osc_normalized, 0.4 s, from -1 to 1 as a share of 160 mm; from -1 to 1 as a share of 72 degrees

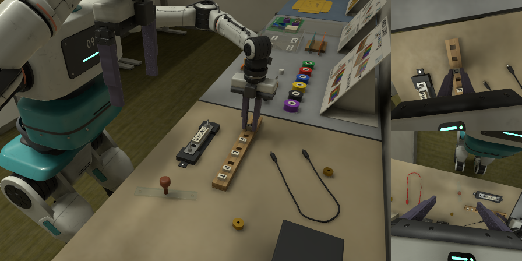R 347 -137 329, 0 0 -100, 0 100 0, 128. L 523 224 40, 1 0 -100, 100 -8 1, 21. Base. Camera 661 -628 613, -29 77 -57, 94 35 0

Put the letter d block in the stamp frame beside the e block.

[0.000, 0.000, 0.000, 0.000, 0.000, 0.000, -1.00, -0.038, -0.036, 0.184, 0.000, 0.000, 0.000, 0.73, 0.000, 0.000, 0.000]
